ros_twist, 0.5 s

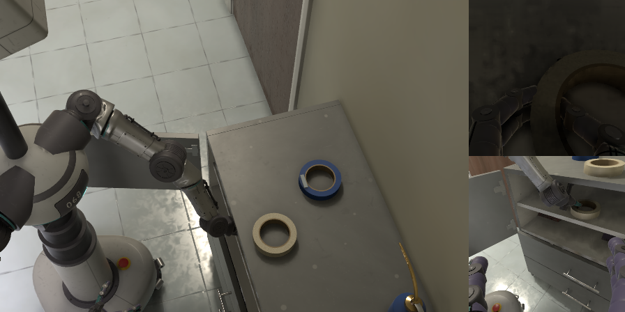R 304 -119 850, 16 93 -32, 99 -17 2, 83, tips 0 -50 96, 8 49 97, -8 49 97. L 491 272 667, 66 51 -56, 60 -80 -1, 9, tips 0 10 95, 8 -10 96, -8 -10 97. Camera 775 -437 2358, -24 45 -86, 88 48 0

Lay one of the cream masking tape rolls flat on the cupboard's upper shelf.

right_twist: {linear: {x: 0.000, y: 0.000, z: 0.000}, angular: {x: 0.00, y: 0.00, z: 0.00}}
right_gripper: {position: 0.083}
right_thumb: {thumb_x: 0.000, thumb_y: 0.000, thumb_z: 0.000}
right_index: {index_x: 0.000, index_y: 0.000, index_z: 0.000}
right_middle: {middle_x: 0.000, middle_y: 0.000, middle_z: 0.000}
left_twist: {linear: {x: 0.003, y: 0.005, z: -0.005}, angular: {x: -0.01, y: 0.00, z: 0.00}}
left_gripper: {position: 0.000}
left_thumb: {thumb_x: 0.000, thumb_y: 0.055, thumb_z: 0.051}
left_index: {index_x: 0.000, index_y: -0.048, index_z: 0.038}
left_middle: {middle_x: 0.000, middle_y: -0.050, middle_z: 0.043}
